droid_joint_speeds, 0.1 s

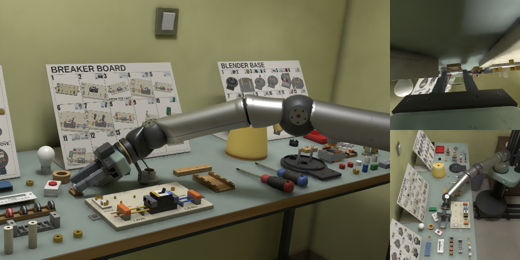R joints 10 79 11 32 55 35 97, 926 10 31, 73 47 -50, -55 84 0, 38. Torso joints 446. Camera 601 1122 500, 5 -96 -27, -99 -7 9

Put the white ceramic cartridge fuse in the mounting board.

[0.01, -0.05, 0.01, 0.07, 0.01, -0.01, -0.02, 0.67, 0.001]
